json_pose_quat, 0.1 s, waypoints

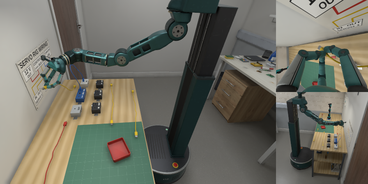R 773 156 239, 46 56 -69, -44 -54 -72, 5, tips 0 3 141, 13 7 151, -13 8 151. Base. Camera 324 857 701, -6 -82 -57, -100 3 6
{"arm": {"position": [0.773, 0.156, 0.239], "rotation": [0.368, -0.867, 0.308, -0.132], "gripper": 0.005, "thumb": [0.000, 0.003, 0.141], "index": [0.013, 0.007, 0.151], "middle": [-0.013, 0.008, 0.151]}, "base": [0.000, 0.000, 0.000]}

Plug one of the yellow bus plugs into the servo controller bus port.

{"arm": {"position": [0.773, 0.156, 0.275], "gripper": 0.024, "thumb": [0.000, 0.002, 0.143], "index": [-0.027, -0.012, 0.113], "middle": [0.027, -0.010, 0.114]}}
